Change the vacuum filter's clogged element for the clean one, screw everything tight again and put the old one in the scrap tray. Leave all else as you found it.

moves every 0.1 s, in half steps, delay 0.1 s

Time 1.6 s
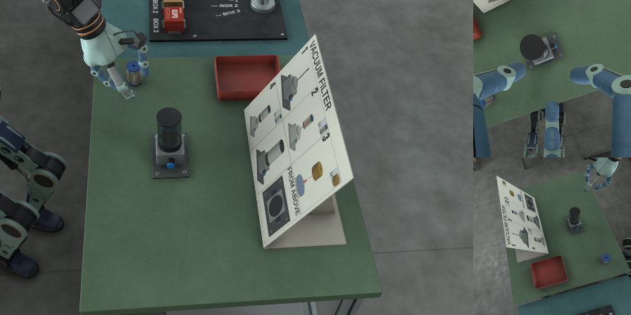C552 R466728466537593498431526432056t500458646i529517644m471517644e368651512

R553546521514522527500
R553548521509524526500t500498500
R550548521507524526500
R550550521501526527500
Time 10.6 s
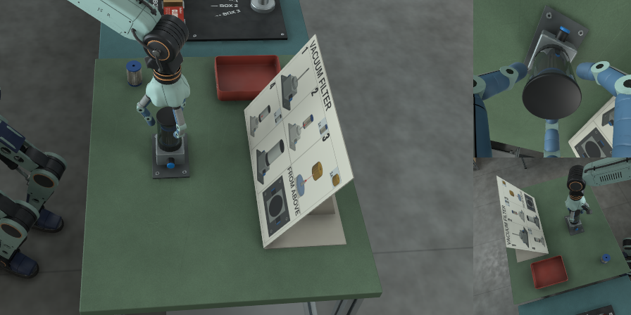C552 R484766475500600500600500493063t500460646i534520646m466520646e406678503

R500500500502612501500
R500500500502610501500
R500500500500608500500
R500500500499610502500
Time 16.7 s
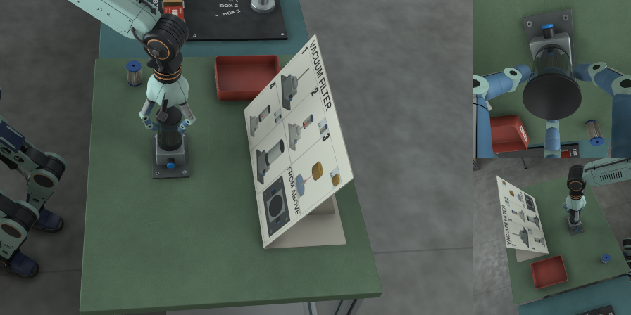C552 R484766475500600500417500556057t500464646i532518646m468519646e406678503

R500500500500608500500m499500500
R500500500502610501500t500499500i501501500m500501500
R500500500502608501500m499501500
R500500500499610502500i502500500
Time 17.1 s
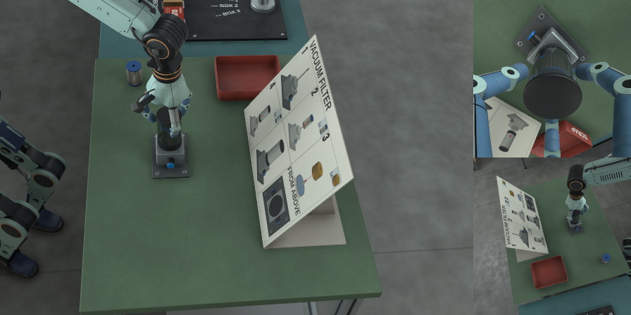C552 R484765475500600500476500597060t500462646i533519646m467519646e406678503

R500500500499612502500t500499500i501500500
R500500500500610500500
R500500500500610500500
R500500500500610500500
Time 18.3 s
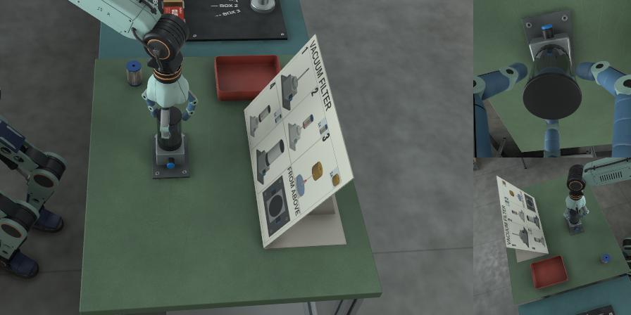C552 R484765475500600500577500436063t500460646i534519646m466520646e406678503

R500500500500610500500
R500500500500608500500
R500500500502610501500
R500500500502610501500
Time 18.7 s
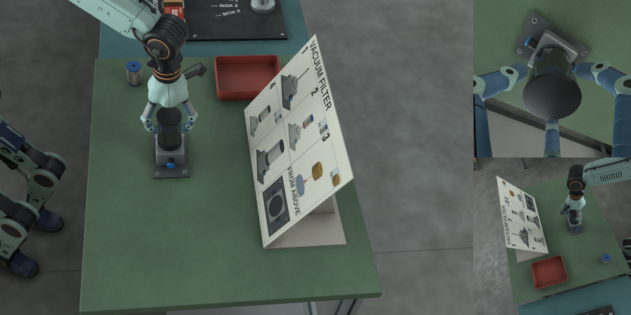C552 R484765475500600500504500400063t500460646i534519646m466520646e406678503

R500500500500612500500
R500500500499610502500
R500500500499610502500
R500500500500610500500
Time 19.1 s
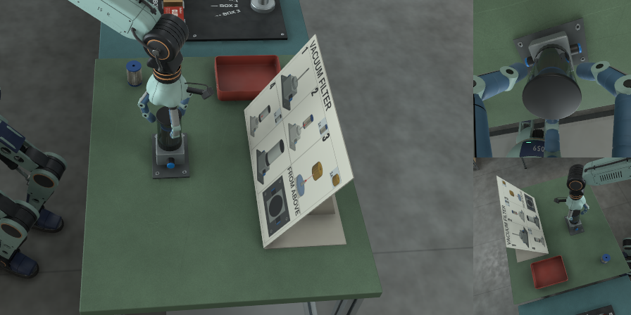C552 R484765475500600500428500430063t500460646i534519646m466520646e406678503

R500500500500612500500
R500500500500604500500
R500500500500564500500
R500500500500522500500
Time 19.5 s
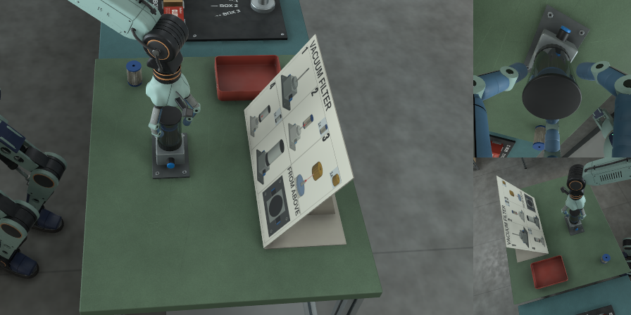C552 R484766474500600500400500504063t500460646i534519646m466520646e406678503

hold
hold
R500500500500498500500t500504500i496498500m504498500
hold
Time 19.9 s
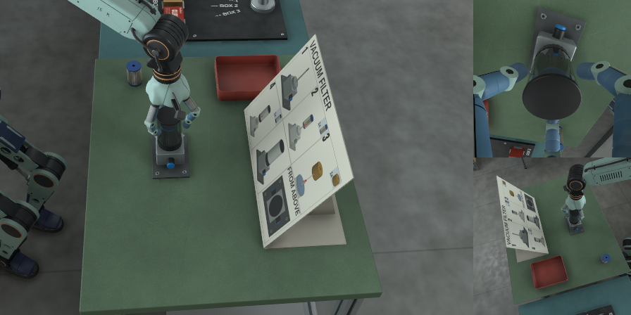C552 R484766474500600500401500514063t500460646i534519646m466520646e406678503

R500500500500498500500i496498500
R500500500500490500500t500504500i496498500m499500500
R500500500500450500500i495497499m505497499
R500500500500410500500t500511497i485490495m516491495
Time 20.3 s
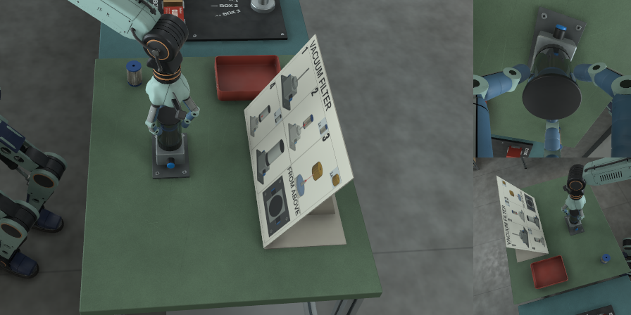C552 R484766474500600500401500510056t500464646i531518647m468518646e406678503

R502500501500392500500t500519493i476485489m526486489
R502500501500392500500t500521492i474484487m527485488
R500498500500392500500
R500498500501388498500t500520493
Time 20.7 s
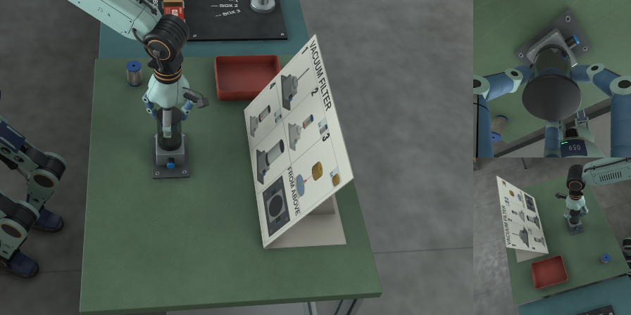C552 R484766474500600500419500441052t500466646i529517646m470518646e406678503

R500498500501390498500i475485488
R500498500498388499500
R500498500498390499500
R500498500501390498500
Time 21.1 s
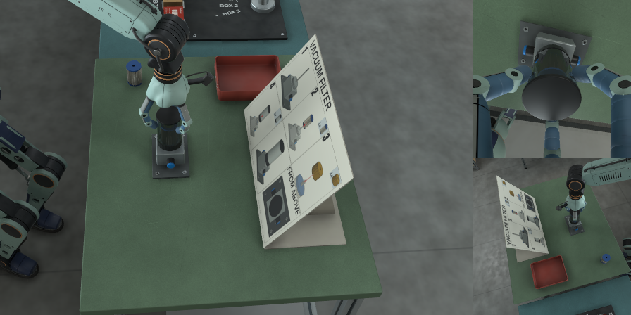C552 R484765475500600500490500400052t500466646i529517646m470517646e406678503

R500498500501390498500
R500498500500390500500
R500498500500390500500
R500498500500388500500
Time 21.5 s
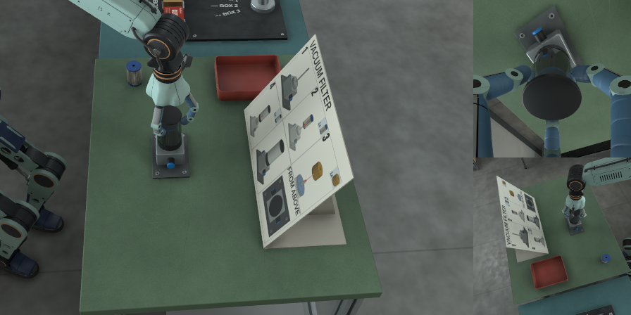C552 R484765475500600500567500426052t500466646i529517646m470517646e406678503

R500498500501390498500
R500498500501388498500
R501498498500388500500
R501498498500390500500
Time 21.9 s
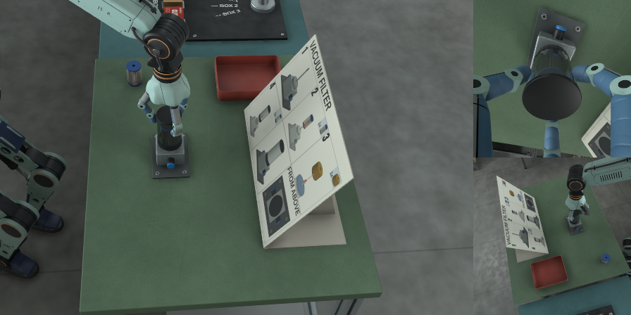C552 R484765475500600500600500500052t500466646i529517646m470517646e406678503

R500498500501390498500
R500498500501390498500
R501498498500390500500
R501498498500388500500
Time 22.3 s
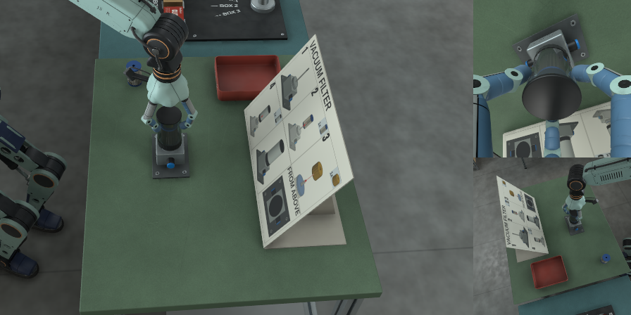C552 R484765475500600500567500574052t500466646i529517646m471518646e406678503

R500498500500388500500
R500498500500390500500
R501498498500392500500
R501498498501390498500
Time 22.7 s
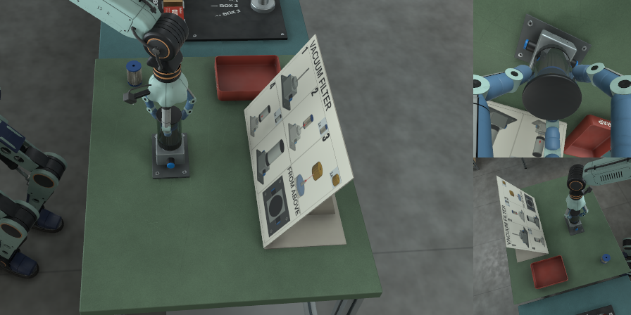C552 R484765475500600500490500599052t500466646i529517646m471518646e406678503

R502498501501390498500
R502498501500396500500
R502498501500434500500
hold
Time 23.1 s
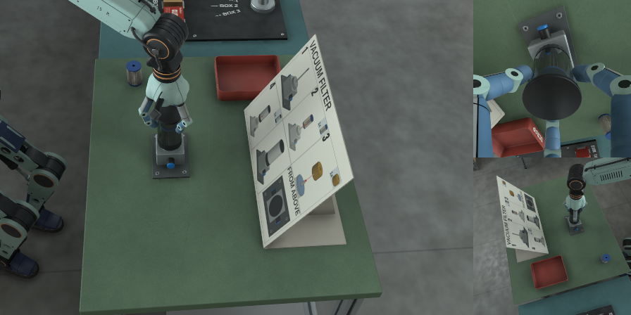C552 R484765474500600500420500561052t500466646i529517646m471518646e406678503

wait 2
Rt500510497i486492495m513492495
R500498500500502500500t500499500i499500500m501500500
R500498500500504500500t500498500i502501500m498501500
R500500500500512500500t500496500i503502500m497501500
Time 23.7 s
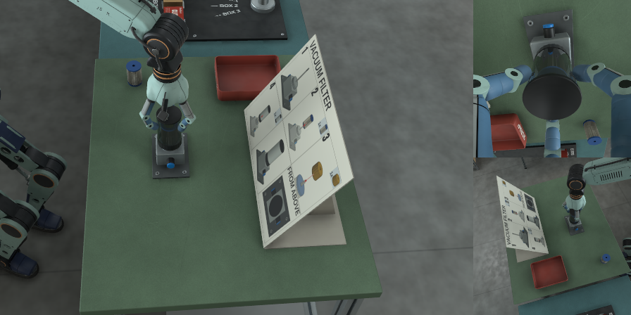C552 R484765474500600500415500552054t500465646i530517646m470518646e406678503

R500500500500548500500m498501500
R500500500500588500500t500499500
R500500500499606502500i501501500
R500500500500608503500t500499500i501501500m499500500
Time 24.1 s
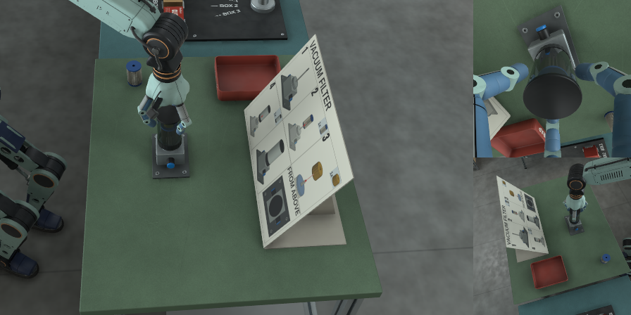C552 R484765474501600500439500579060t500461646i533519646m467520646e405678503

R500502500502612501500m498500500
R500502500500612500500i501500500
R500500500500610500500i501500500
R500498500500608500500t500499501
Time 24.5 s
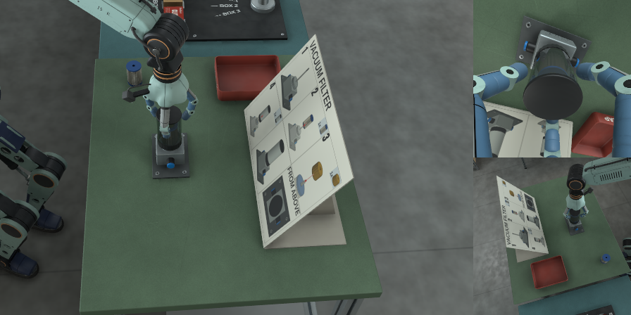C552 R484765474500600500518500598062t500461646i534520646m466520646e406678503

R500500500500612500500
R500500500502610501500
R500500500502612501500
R500500500499610502500
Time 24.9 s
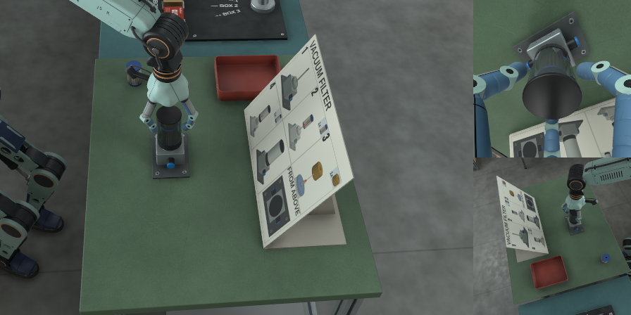C552 R484765475500600500584500554063t500460647i534520646m466520646e406678503

R500500500499610502500
R500500500500608500500
R500500500500610500500
R500500500500610500500
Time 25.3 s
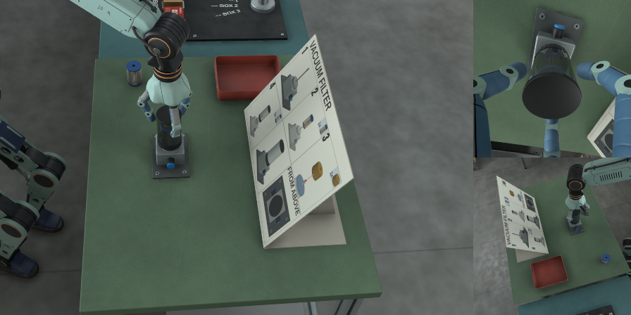C552 R484765475500600500596500474063t500460647i534520646m466520646e406678503

R500500500500610500500
R500500500500610500500
R500500500500610500500
R500500500500610500500
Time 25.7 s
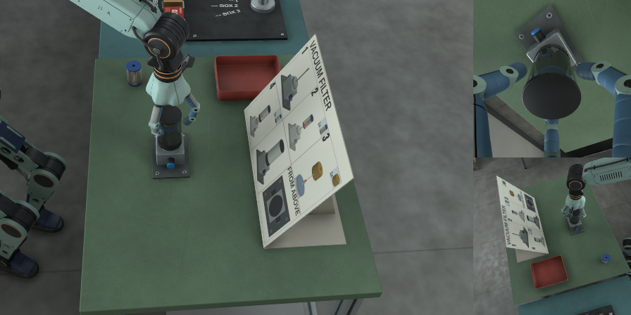C552 R484765475500600500545500411063t500460647i534520646m466520646e406678503

R500500500500612500500
R500500500500602500500
R500500500500564500500
hold
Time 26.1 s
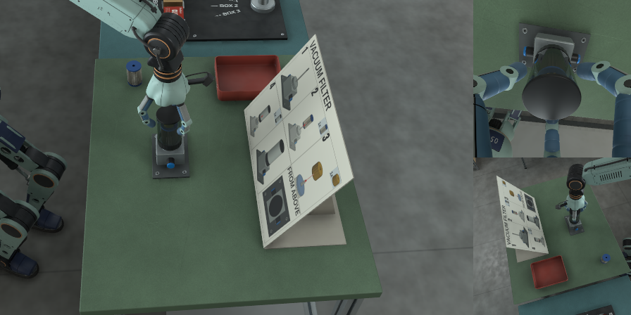C552 R484765475500600500466500406063t500460647i534520646m466520646e406678503

hold
hold
Rt500505500i496498501m504498501
R500500500500498500500
Rt500505500i496498500
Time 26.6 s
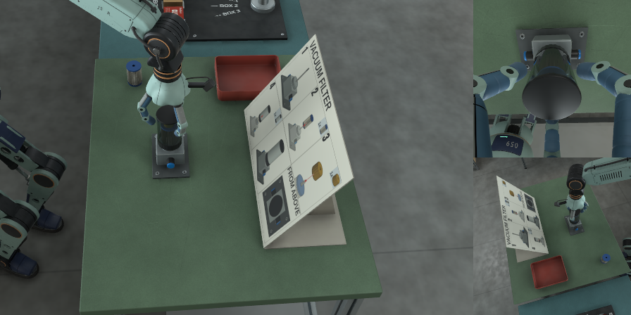C552 R484765475500600500457500410062t500461647i534519647m466519646e406678503

R500500500500490500500i495497500m505497500
R500500500500458500500i498499499m502499499
R500500500500424500500t500510497i488492496m512493496
R500500500500408500500t500518494i478487491m523488491
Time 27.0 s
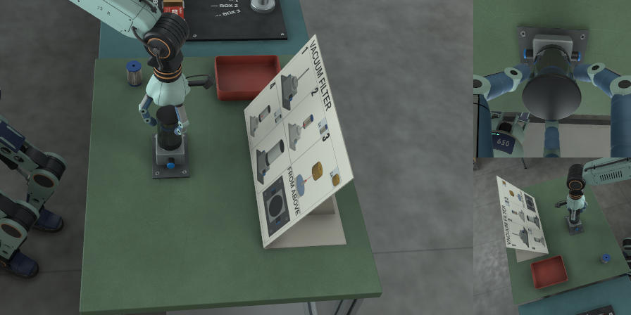C552 R484765475500600500471500404056t500464647i531518647m468518647e406678503

R500500500500402500500t500523491i472483486m529484486
R500498500500404500500m528485487
R500496500501404498500
R500494500501404498500
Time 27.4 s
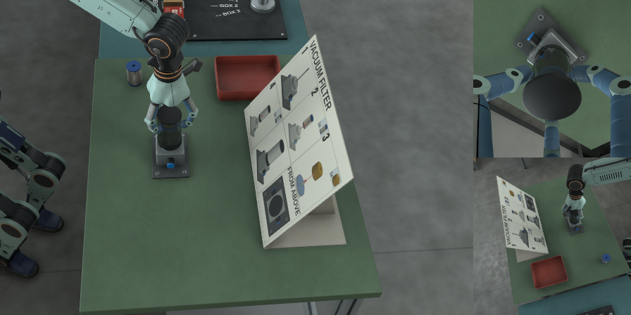C552 R484765475500600500541500409052t500466646i529517646m470517646e406678503

R500494500500404500500i474483487
R500492500500404500500
R500492500500410500500
R498496499500442500500
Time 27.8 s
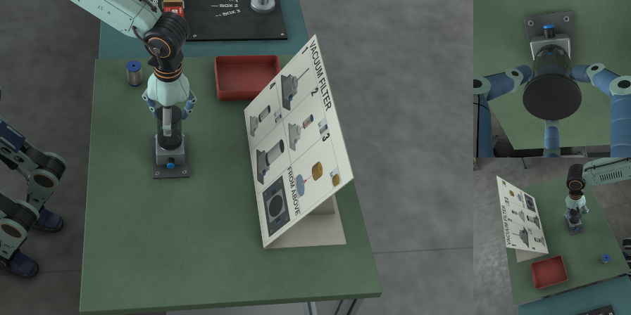C552 R484764475500600500591500458052t500466646i529517646m470517646e406678503

hold
hold
hold
R500486500500516500500
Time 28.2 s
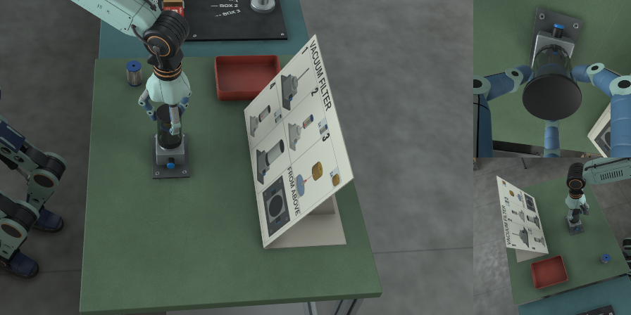C552 R484763474500600500599500483052t500466646i529517646m470517646e405678503

R502468501500532500500
R500448500500538500500
R500434500500540500500
R500430500500540500500
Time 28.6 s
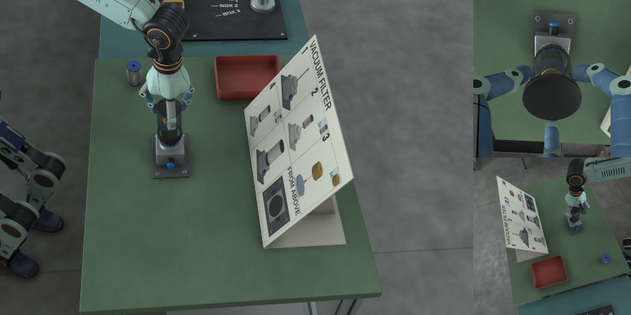C552 R484757475500600500593500464052t500466646i529517646m470517646e404676503

R502430504500538500500
R503430521500538500500
R505440544500538500500
R507484566502538501500
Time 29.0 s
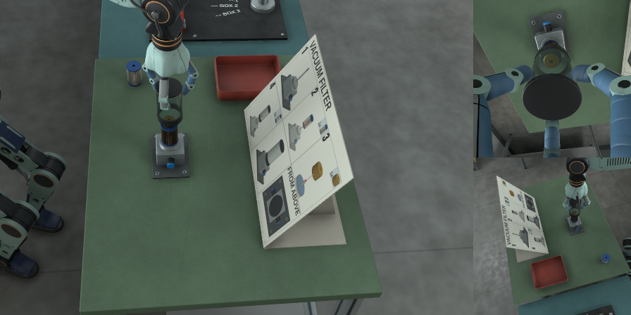C552 R484742476500600500579500438052t500466646i529517646m470517646e402674505

R510534579502538501500
R510564579500540500500
R508574572500540500500
R506580565500538500500
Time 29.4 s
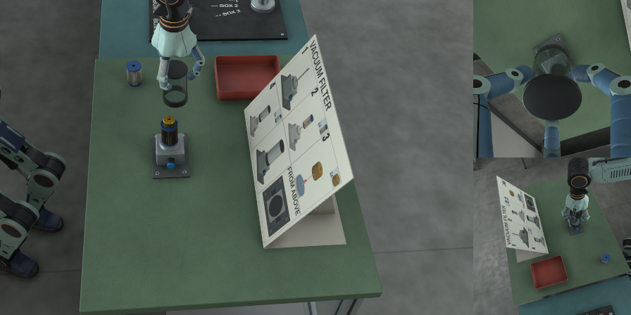C552 R487746492500600500557500418052t500466646i529517646m470517646e403673511

R507584558500538500500
R504584548500538500500
R504582539501540498500
R502566525501540498500
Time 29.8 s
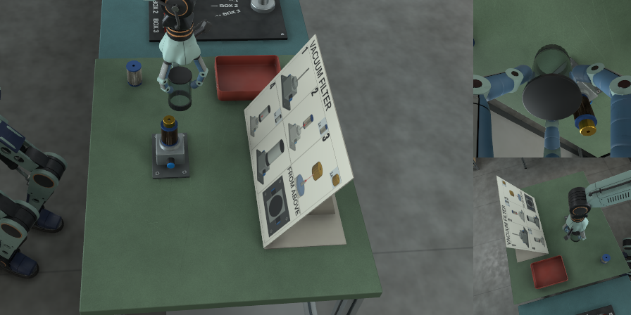C552 R489764505499600499531500405052t500466646i529517646m470517646e407676515

R501544511500534500500
R500522503500522500500
R500506500
hold
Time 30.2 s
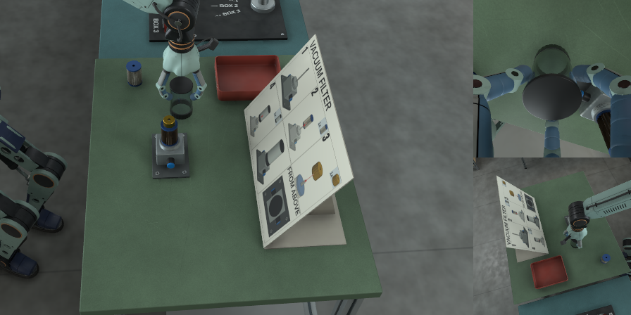C552 R489775508500600500506500400052t500466646i529517646m470517646e410679516

hold
R500514500500516500500
R500526500500532500500
R500528500500538500500
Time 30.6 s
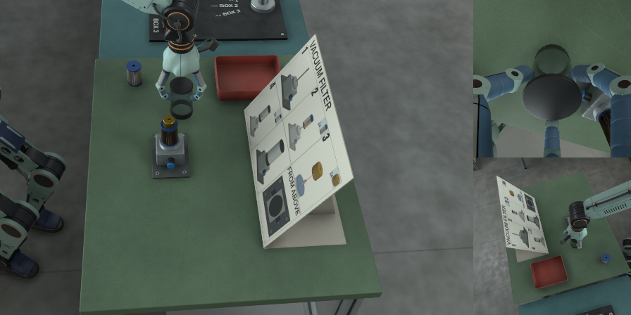C552 R489776508500600500501500400052t500466646i529517646m470517646e410679516

R500520500500536500500
R500512500500522500500
R500506500500508500500
hold
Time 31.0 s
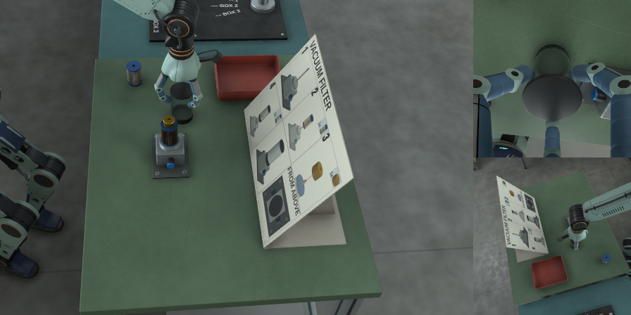C552 R489780508500600500477500403052t500466646i530517646m471518646e411681516

hold
R500504500t500517495i479487492m520488492
R500504500500502500500t500506498i493495498m507496498
R500502500t500499500i501500500m499500500
R500498500500504500500t500497500i502501500m497501500
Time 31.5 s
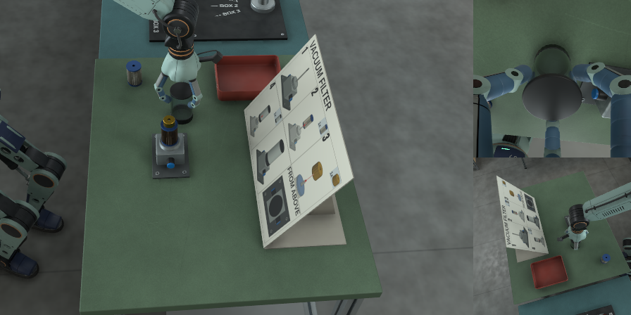C552 R489780508500600500476500403053t500466646i530517646m471518646e411680516

R500482500500516500500t500495500i503502500m496502500
R500462500502528501500t500494500i505504500m494503500
R500436497502534501500m496502500
R499422486500536500500t500498500
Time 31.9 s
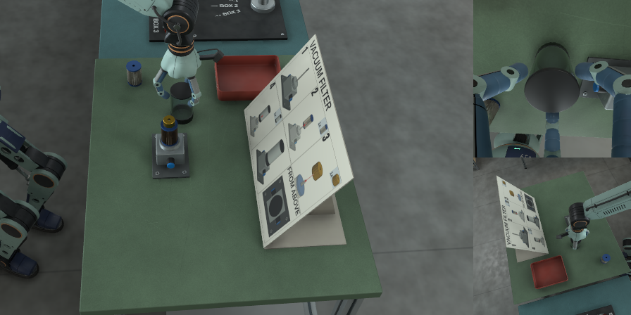C552 R489776508500600500464500407062t500460646i534519647m466520646e410679516

R495424459499538502500
R492442431499540502500
R490458411500540500500
R489472407500538500500
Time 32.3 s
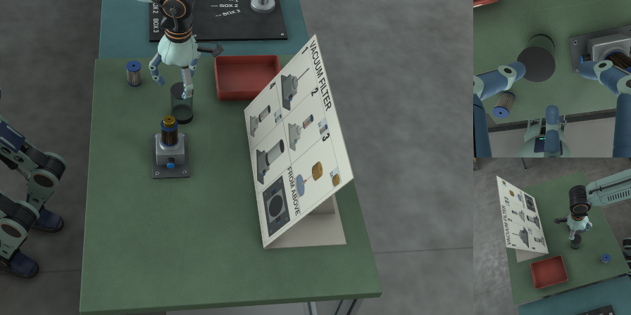C552 R488760500500600500439500421068t500458646i537521647m464521646e405675513

R489482407500538500500
R491490414499538502500
R493500437499538502500
R495508459500536500500
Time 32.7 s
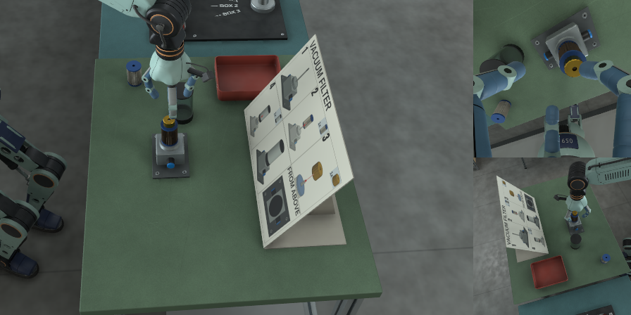C552 R485756480500600500419500442068t500458646i537521647m464521646e404675506

R498506480500522500500
R499502494
hold
hold
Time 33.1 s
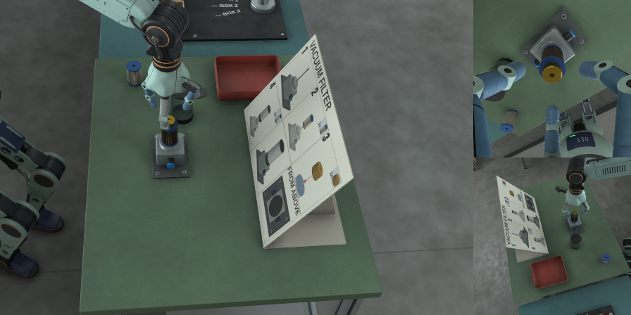C552 R484757474500600501410500457068t500458646i537521647m464521646e404676503

R500518500500516500500t500505500i495497500m504497500
R500534500500532500500t500502500i497498500m502499500
R500538500499538502500t500509499i488493498m511493498
R500530500499536502500t500504500i496497500m504498500
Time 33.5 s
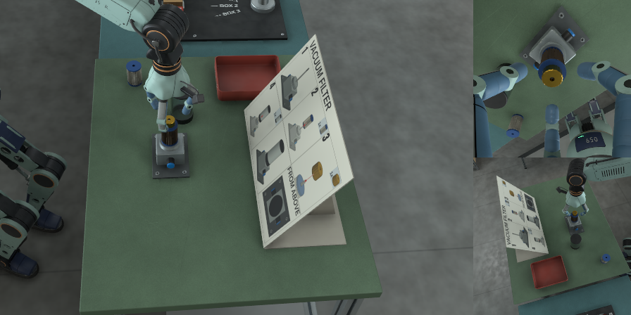C552 R484760474500600501405500468062t500461646i534520647m466519646e405677503

R500518500500522500500t500504501i496498501m503498501
Rt500503501i498499501m502499501
Rt500504499i494497498m506497499
Rt500514496i483490493m517490494
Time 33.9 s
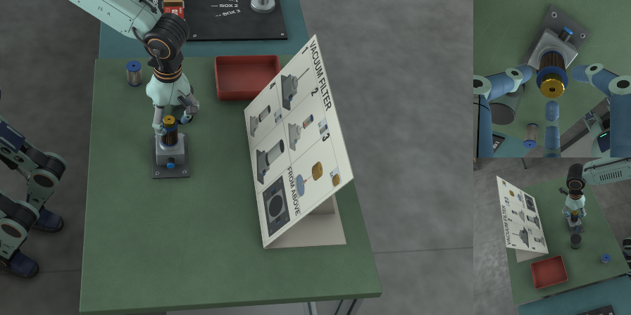C552 R484765474500600500401500485050t500466647i528516647m471516647e406678503

Rt500504499i496497499m504498499
Rt500501501i501500502m500500502
Rt500500502i506504503m495503503
hold
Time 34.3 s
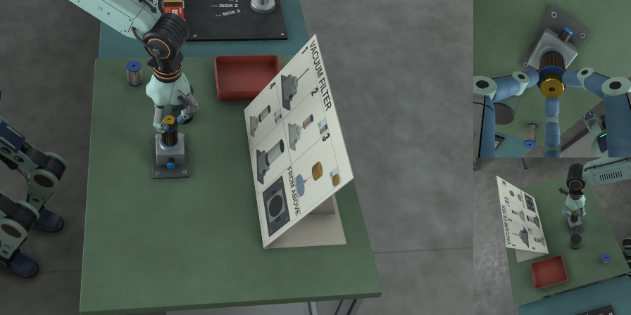C552 R484765474500600500401500485033t500473645i520511645m479512645e406678503

R500500500500498500500t500504501
Rt500504500
Rt500505500
R500500500500498500500t500505500
